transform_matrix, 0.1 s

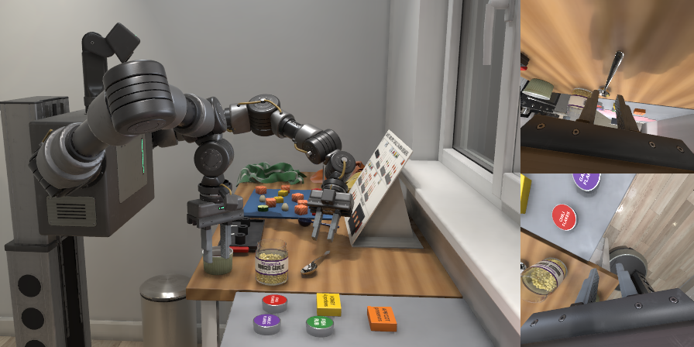R 400 -269 102, 0 0 -100, -71 -71 0, 32. L 622 -3 61, -21 -67 -71, 96 -29 -1, 30. Base. Camera 613 -1344 511, -11 97 -21, 99 11 0
right matrix: 0.707 -0.708 -0.001 0.400 -0.708 -0.707 0.000 -0.269 -0.001 0.001 -1.000 0.102; gripper: 0.032
left matrix: 0.199 0.958 -0.206 0.622 0.680 -0.287 -0.674 -0.003 -0.705 -0.006 -0.709 0.061; gripper: 0.030
base: 0.000 0.000 0.000

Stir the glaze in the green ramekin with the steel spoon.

right matrix: 0.707 -0.708 -0.001 0.400 -0.708 -0.707 -0.001 -0.268 0.000 0.001 -1.000 0.102
left matrix: 0.201 0.959 -0.201 0.622 0.678 -0.284 -0.678 -0.004 -0.708 0.000 -0.707 0.058; gripper: 0.029
